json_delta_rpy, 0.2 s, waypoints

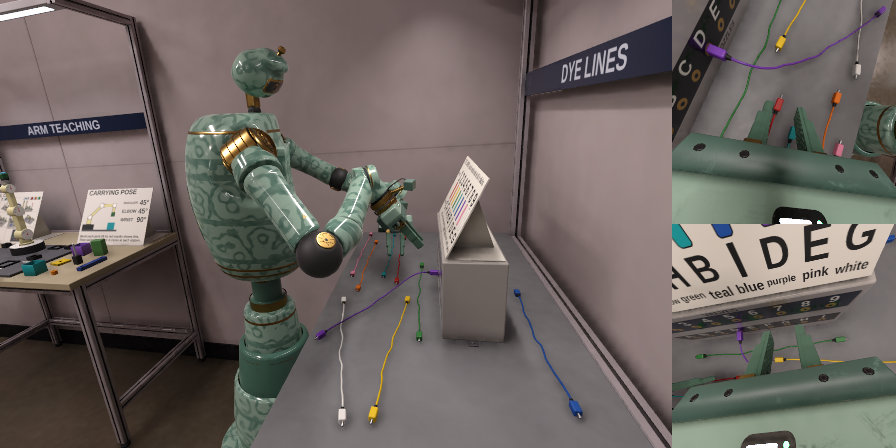R 445 -241 208, 60 -15 -78, -25 -97 -1, 30. L 435 -29 99, -14 -56 -81, -99 16 6, 30. Base. Camera 182 -1105 528, 6 96 -28, 99 -8 -8

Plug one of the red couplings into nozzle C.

{"right": {"position": {"x": 0.3, "y": 0.2, "z": -0.2}}, "left": {"position": {"x": 1.7, "y": -2.2, "z": -21.9}, "rotation": {"roll": -1.9, "pitch": -2.1, "yaw": -7.0}}, "base": {"forward": 0.1, "left": 0.0, "turn_left": 0.0}}
